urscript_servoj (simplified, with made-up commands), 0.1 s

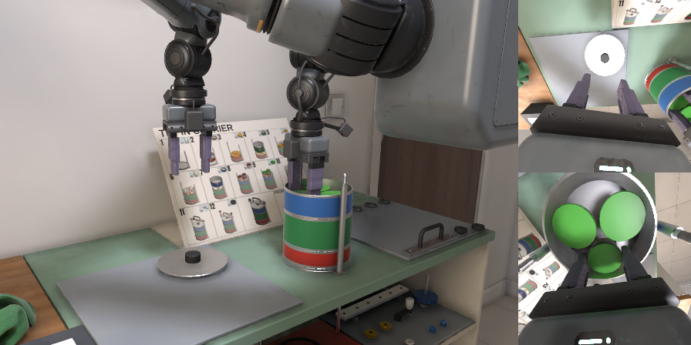R joints 105 -2 -107 113 -68 6 123, 311 58 155, 0 1 -100, -99 15 0, 59. L joints 120 51 -121 121 -74 12 -38, 419 266 216, 0 0 -100, -25 -97 0, 50. Torso joints 482. Base. Camera -370 693 414, 78 -59 -23, -60 -80 1
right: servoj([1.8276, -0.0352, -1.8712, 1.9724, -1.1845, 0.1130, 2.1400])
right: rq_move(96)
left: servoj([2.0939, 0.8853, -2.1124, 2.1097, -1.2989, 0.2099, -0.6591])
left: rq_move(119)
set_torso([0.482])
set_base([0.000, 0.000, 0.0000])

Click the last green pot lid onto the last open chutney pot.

right: servoj([1.8300, -0.0332, -1.8685, 1.9741, -1.1888, 0.1174, 2.1383])
right: rq_move(123)
left: servoj([2.0952, 0.8852, -2.1117, 2.1097, -1.2999, 0.2113, -0.6590])
